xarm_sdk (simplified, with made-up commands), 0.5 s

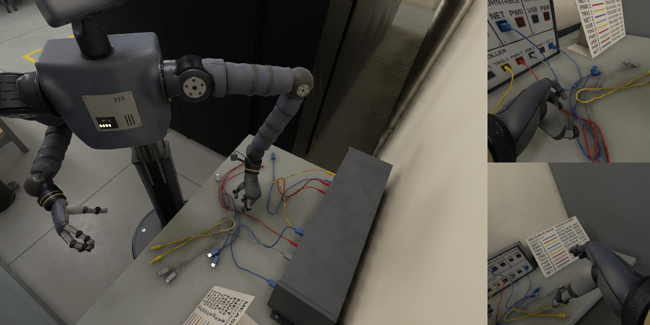R 315 -116 242, 22 86 -46, 97 -14 20, 96, tips 15 -12 123, 21 106 124, 4 106 125, -13 107 122, -28 104 102. L 218 332 54, 12 -53 -84, -98 -21 0, 24, tips 16 -20 107, 16 -74 108, 6 -43 74, -10 -40 66, -21 -39 59. Base. Camera 749 209 979, -62 16 -77, 22 98 3
right.set_servo_cartesian([314.7, -115.6, 241.8, 156.8, -60.0, 102.2])
right.set_gripper_position(850)
right.move_thumb(15.0, -12.1, 123.0)
right.move_index(21.1, 105.7, 124.2)
right.move_middle(4.0, 106.4, 125.3)
right.move_ring(-12.5, 106.8, 121.6)
right.move_little(-28.2, 104.4, 102.2)
left.set_servo_cartesian([217.7, 332.1, 54.3, -179.7, -32.8, -77.9])
left.set_gripper_position(214)
left.move_thumb(16.4, -19.7, 106.8)
left.move_index(16.3, -74.5, 107.8)
left.move_middle(6.5, -43.3, 74.1)
left.move_ring(-9.8, -39.9, 66.2)
left.move_little(-21.0, -39.1, 59.3)
base.move(0.0, 0.0, 0.0)

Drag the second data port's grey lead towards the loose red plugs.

right.set_servo_cartesian([314.8, -115.7, 241.8, 156.8, -60.0, 102.2])
right.move_thumb(14.9, -12.0, 123.1)
right.move_index(21.1, 105.6, 124.3)
right.move_middle(3.9, 106.3, 125.3)
right.move_ring(-12.6, 106.7, 121.6)
right.move_little(-28.2, 104.3, 102.2)
left.set_servo_cartesian([233.9, 350.6, 48.4, -179.8, -31.4, -60.9])
left.set_gripper_position(219)
left.move_thumb(16.5, -18.9, 107.5)
left.move_index(16.3, -74.1, 107.8)
left.move_middle(6.5, -43.6, 73.7)
left.move_ring(-9.9, -40.0, 65.6)
left.move_little(-21.6, -39.1, 58.9)
